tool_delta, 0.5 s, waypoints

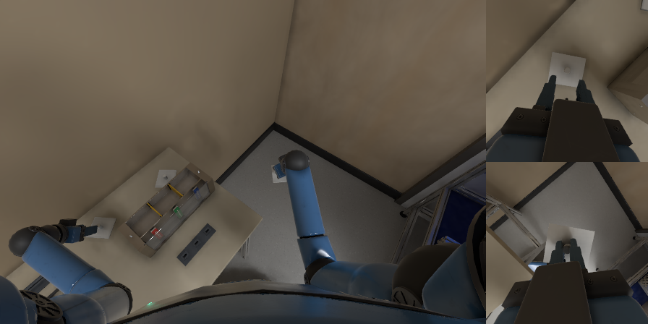R 163 765 467, 1 91 42, 92 -18 36, 15. L -580 825 248, 2 91 42, 100 1 -6, 42. Base. Camera 908, 0 83 55, 100 0 0

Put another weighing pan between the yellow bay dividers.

R500500500500500500486 L503500567499499500500 B500500500
